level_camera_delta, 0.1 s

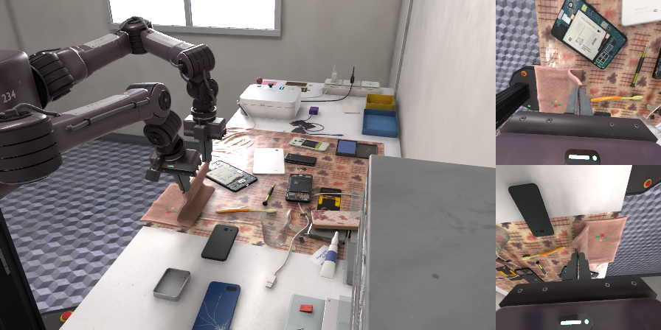R -168 544 871, 10 94 34, -96 0 28, 2. L -126 545 1026, -1 100 0, 96 1 -27, 2. Camera 670, -1 49 87, 100 1 0

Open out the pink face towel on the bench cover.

R542507487511500497498 L542508487500500499498
